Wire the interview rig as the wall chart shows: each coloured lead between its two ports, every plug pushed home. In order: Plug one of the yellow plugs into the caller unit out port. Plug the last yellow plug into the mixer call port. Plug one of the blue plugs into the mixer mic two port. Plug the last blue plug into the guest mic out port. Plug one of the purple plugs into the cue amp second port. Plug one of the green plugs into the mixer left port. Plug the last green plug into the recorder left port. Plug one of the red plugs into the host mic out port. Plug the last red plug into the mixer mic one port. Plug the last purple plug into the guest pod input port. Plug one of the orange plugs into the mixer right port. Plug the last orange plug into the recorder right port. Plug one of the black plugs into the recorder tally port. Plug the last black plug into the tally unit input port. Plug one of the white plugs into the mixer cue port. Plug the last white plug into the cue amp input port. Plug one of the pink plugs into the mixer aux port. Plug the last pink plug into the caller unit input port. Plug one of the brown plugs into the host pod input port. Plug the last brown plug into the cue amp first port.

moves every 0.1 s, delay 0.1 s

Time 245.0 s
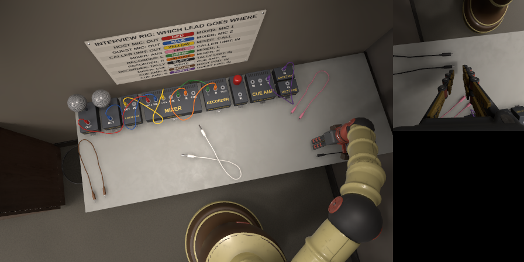C578 R636801301491600499403491478023e594668233

R499498499504447500500
R499498499504446500500
R499499499504447501500
R499498499504451501500
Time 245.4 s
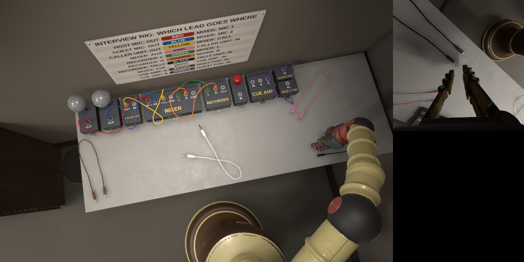C578 R636801301492600499448494415023e593668233

R499498499504457500500
R499498499503469500500
R498499499502482500500
R499499499501492500500
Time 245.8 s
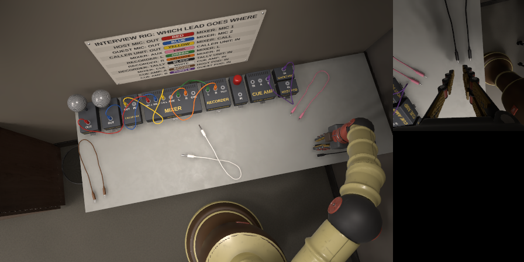C578 R636801301492600498508499400023e593668232

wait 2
R499498499500500500500
hold
R500499500
R507505500
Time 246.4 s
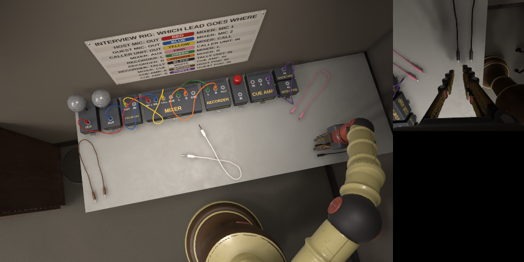C578 R636801301491600498515500401024e594668233

R515511500
R520517501
R520519502
R515521501
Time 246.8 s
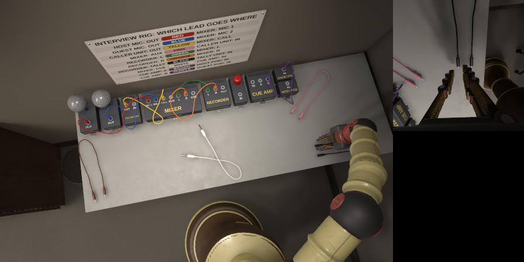C578 R642806301491600498515500401024e598673235

R510519501
R505516500
R501513499
R499509499
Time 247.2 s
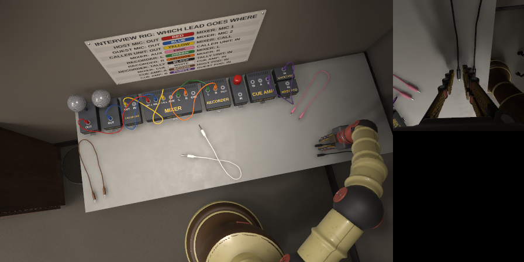C578 R647815302491600498515499401024e603680238

R499505499
R499501499
hold
hold
